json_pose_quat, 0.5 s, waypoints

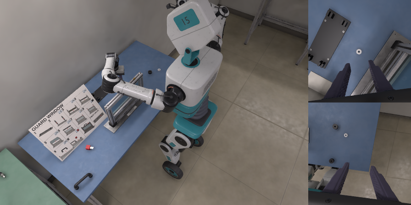R 359 -360 1103, 0 0 -100, 0 -100 0, 57. L 531 148 913, 0 0 -100, -77 -64 0, 48. Base. Camera -272 803 2116, 34 -46 -82, -81 -58 -1
{"right": {"position": [0.359, -0.360, 1.103], "rotation": [0.000, 1.000, -0.002, 0.000], "gripper": 0.057}, "left": {"position": [0.531, 0.148, 0.913], "rotation": [0.001, 0.905, -0.425, -0.001], "gripper": 0.048}, "base": [0.000, 0.000, 0.000]}

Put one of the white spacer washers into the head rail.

{"left": {"position": [0.540, 0.139, 0.774], "rotation": [0.000, 0.866, -0.500, 0.002]}}
